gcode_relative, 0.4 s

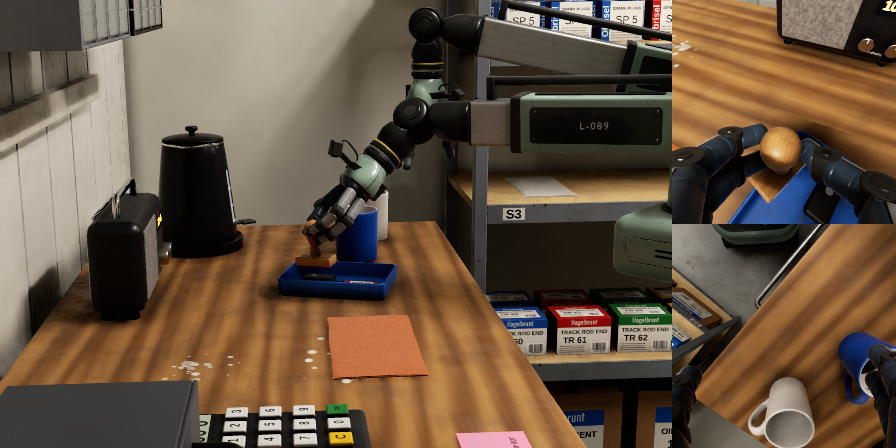R 618 125 1063, 0 0 -100, 0 100 0, 126, tips 0 -75 146, 12 74 147, -12 74 147. L 574 482 992, 32 66 -68, 89 -46 -2, 21, tips 0 18 145, 12 -20 147, -12 -19 146. Camera -524 1639 1365, 66 -72 -22, -74 -67 -1

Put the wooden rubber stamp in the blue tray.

T1 G91 G1 X0.0 Y-0.5 Z0.1
T2 G91 G1 X-9.8 Y-16.8 Z0.4 A2.0 B-1.5 C2.4 S6.4
